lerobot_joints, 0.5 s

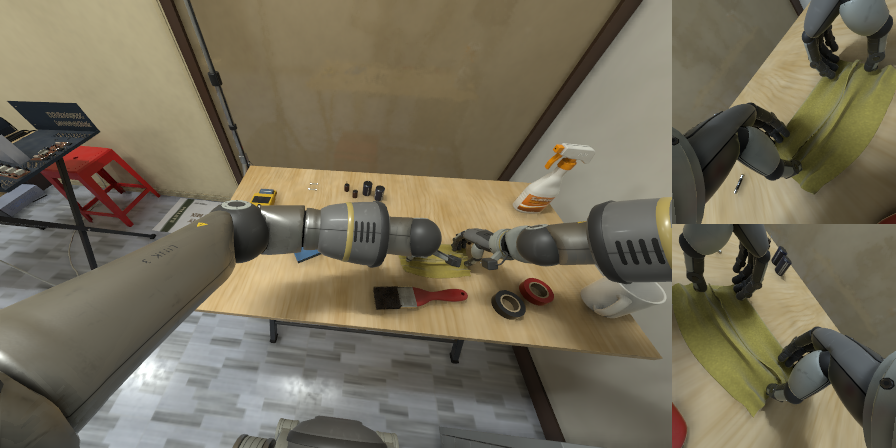R joints -49 127 27 103 13 -16 96, 630 -292 22, 0 0 -100, 94 34 0, 34, tips 13 16 104, 18 63 106, 3 63 105, -10 63 102, -23 65 91. L joints 89 2 -94 83 27 -70 77, 627 -157 25, 1 0 -100, -96 27 0, 35, tips 13 -16 104, 18 -63 105, 4 -63 105, -10 -63 102, -23 -64 92. Torso joints 159. Camera 278 8 527, 64 6 -76, 10 -99 0
{"right_j1.pos": -49.0, "right_j2.pos": 127.4, "right_j3.pos": 26.5, "right_j4.pos": 103.2, "right_j5.pos": 12.8, "right_j6.pos": -16.0, "right_j7.pos": 96.1, "right_grip.pos": 42, "right_thumb_x.pos": 12.7, "right_thumb_y.pos": 16.1, "right_thumb_z.pos": 104.4, "right_index_x.pos": 17.6, "right_index_y.pos": 62.5, "right_index_z.pos": 105.6, "right_middle_x.pos": 3.3, "right_middle_y.pos": 62.7, "right_middle_z.pos": 105.4, "right_ring_x.pos": -10.4, "right_ring_y.pos": 63.2, "right_ring_z.pos": 102.1, "right_little_x.pos": -23.4, "right_little_y.pos": 64.5, "right_little_z.pos": 91.4, "left_j1.pos": 88.9, "left_j2.pos": 2.3, "left_j3.pos": -94.4, "left_j4.pos": 82.7, "left_j5.pos": 27.1, "left_j6.pos": -70.2, "left_j7.pos": 76.6, "left_grip.pos": 43, "left_thumb_x.pos": 12.5, "left_thumb_y.pos": -15.7, "left_thumb_z.pos": 104.4, "left_index_x.pos": 17.8, "left_index_y.pos": -63.0, "left_index_z.pos": 105.4, "left_middle_x.pos": 3.7, "left_middle_y.pos": -62.8, "left_middle_z.pos": 105.2, "left_ring_x.pos": -10.1, "left_ring_y.pos": -63.4, "left_ring_z.pos": 102.0, "left_little_x.pos": -22.9, "left_little_y.pos": -64.4, "left_little_z.pos": 91.7, "t1.pos": 159.0}

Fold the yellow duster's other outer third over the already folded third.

{"right_j1.pos": -39.5, "right_j2.pos": 128.1, "right_j3.pos": 17.4, "right_j4.pos": 108.7, "right_j5.pos": 13.3, "right_j6.pos": -10.5, "right_j7.pos": 92.4, "right_grip.pos": 42, "right_thumb_x.pos": 12.7, "right_thumb_y.pos": 15.6, "right_thumb_z.pos": 104.5, "right_index_x.pos": 17.7, "right_index_y.pos": 63.0, "right_index_z.pos": 105.6, "right_middle_x.pos": 3.2, "right_middle_y.pos": 62.2, "right_middle_z.pos": 105.2, "right_ring_x.pos": -10.4, "right_ring_y.pos": 63.2, "right_ring_z.pos": 102.1, "right_little_x.pos": -23.7, "right_little_y.pos": 63.7, "right_little_z.pos": 91.8, "left_j1.pos": 90.2, "left_j2.pos": 7.0, "left_j3.pos": -92.5, "left_j4.pos": 94.1, "left_j5.pos": 30.2, "left_j6.pos": -76.1, "left_j7.pos": 77.1, "left_grip.pos": 44, "left_thumb_x.pos": 12.5, "left_thumb_y.pos": -15.4, "left_thumb_z.pos": 104.6, "left_index_x.pos": 17.5, "left_index_y.pos": -62.3, "left_index_z.pos": 105.8, "left_middle_x.pos": 3.7, "left_middle_y.pos": -62.8, "left_middle_z.pos": 105.1, "left_ring_x.pos": -10.1, "left_ring_y.pos": -63.4, "left_ring_z.pos": 101.9, "left_little_x.pos": -23.3, "left_little_y.pos": -64.1, "left_little_z.pos": 92.4, "t1.pos": 157.2}
